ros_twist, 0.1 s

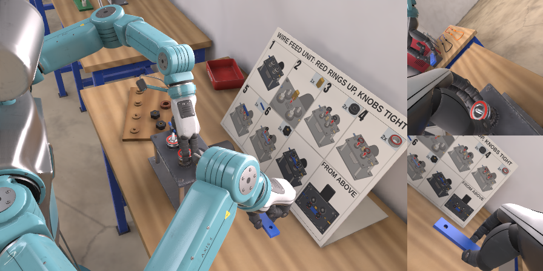R 546 -368 191, 0 6 -100, 100 5 0, 6, tips 15 33 124, 16 62 125, 7 45 63. L 491 -86 135, 0 0 -100, 3 100 0, 28, tips 15 -25 124, 24 -68 125, 6 -68 125. Base. Camera 263 -729 773, 30 70 -65, 93 -38 2

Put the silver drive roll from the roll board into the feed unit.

right_twist: {linear: {x: 0.000, y: 0.000, z: 0.000}, angular: {x: 0.00, y: 0.00, z: 0.00}}
right_gripper: {position: 0.000}
right_thumb: {thumb_x: 0.000, thumb_y: 0.000, thumb_z: 0.000}
right_index: {index_x: 0.000, index_y: 0.000, index_z: 0.000}
right_middle: {middle_x: 0.000, middle_y: 0.000, middle_z: 0.000}
left_twist: {linear: {x: 0.000, y: 0.000, z: -0.028}, angular: {x: 0.00, y: 0.00, z: 0.00}}
left_gripper: {position: 0.014}
left_thumb: {thumb_x: 0.000, thumb_y: 0.000, thumb_z: 0.000}
left_index: {index_x: 0.000, index_y: 0.000, index_z: 0.000}
left_middle: {middle_x: 0.000, middle_y: 0.000, middle_z: 0.000}
cmd_vel: {linear: {x: 0.000, y: 0.000}, angular: {z: 0.00}}
